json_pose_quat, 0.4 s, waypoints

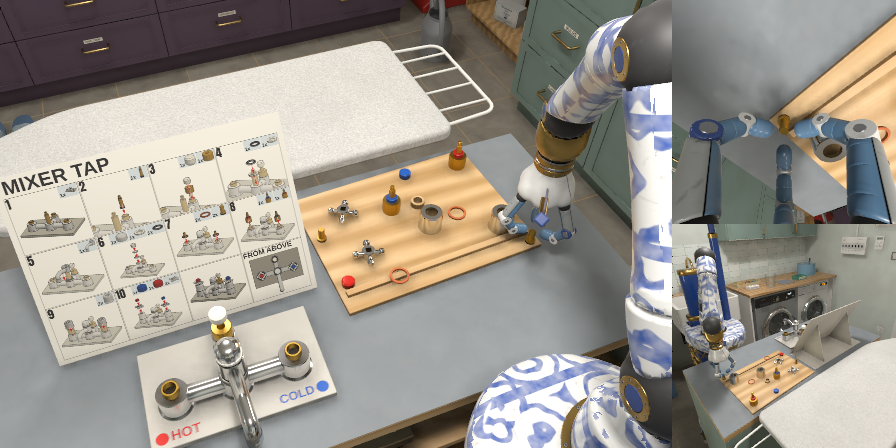R 454 -126 39, 0 0 -100, 94 34 0, 26, tips 0 -21 133, 18 11 132, -18 11 133. Base. Camera -121 432 853, 64 -22 -73, -35 -94 -3
{"arm": {"position": [0.454, -0.126, 0.039], "rotation": [0.000, -0.573, -0.820, 0.000], "gripper": 0.026, "thumb": [0.000, -0.021, 0.133], "index": [0.018, 0.011, 0.132], "middle": [-0.018, 0.011, 0.133]}, "base": [0.000, 0.000, 0.000]}

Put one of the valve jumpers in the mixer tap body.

{"arm": {"position": [0.454, -0.126, 0.022], "rotation": [-0.001, -0.572, -0.820, 0.000], "gripper": 0.027, "thumb": [0.000, -0.022, 0.133], "index": [0.018, 0.011, 0.133]}}
